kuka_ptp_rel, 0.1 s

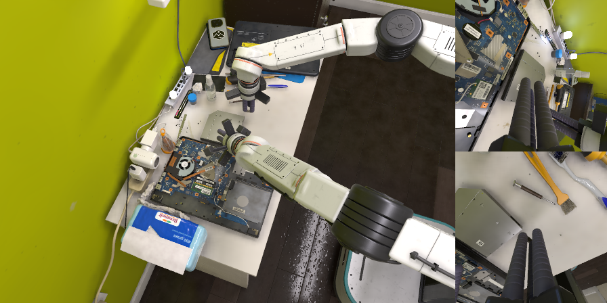R joints 88 18 71 43 76 90 -13, 798 -214 803, 0 -2 -100, 17 -98 2, 12. L joints 105 -2 29 65 157 0 73, 845 -68 825, 60 -45 -66, 51 -43 75, 10. Torso joints 703. Camera 594 423 1805, 19 -40 -90, -94 -34 -5

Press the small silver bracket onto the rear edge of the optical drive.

R: PTP_REL {A1 -1.26, A2 -0.70, A3 1.18, A4 -3.19, A5 1.48, A6 -0.04, A7 -0.82}
R: GRIP(9.0)
L: PTP_REL {A1 -3.23, A2 -1.14, A3 1.50, A4 -4.95, A5 -9.44, A6 2.69, A7 7.39}
L: GRIP(9.4)
